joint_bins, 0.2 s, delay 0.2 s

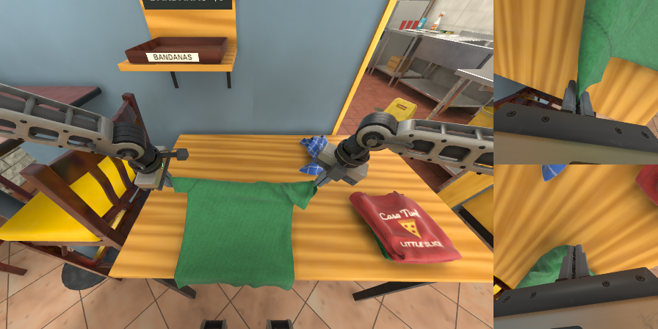R joints 85 61 -96 113 -99 67 -93, 435 -220 138, 17 18 -97, -53 -81 -24, 2. L joints -58 139 30 114 -99 41 -20, 446 241 120, 26 0 -96, -96 0 -26, 4. Torso joints 449. Base. Head 0 45. Camera 121 0 525, 71 0 -71, 0 -100 0

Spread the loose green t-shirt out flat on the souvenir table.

128 128 128 128 128 128 128 9 128 128 128 128 128 128 128 14 128 128 128 128 128 128
